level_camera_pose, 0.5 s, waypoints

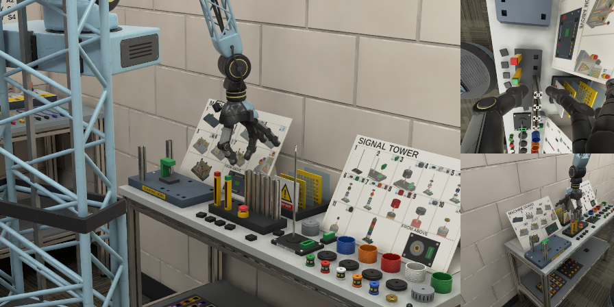R 32 615 2127, 7 100 6, 76 -9 65, 32, tips 0 -28 176, 30 124 157, 0 27 178, -30 124 157. Camera 802, 0 28 96, 100 0 0
R508654782507600506576491565032t500500500i500500500m500500500r500500500

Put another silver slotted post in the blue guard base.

R514654777507600506576491565032
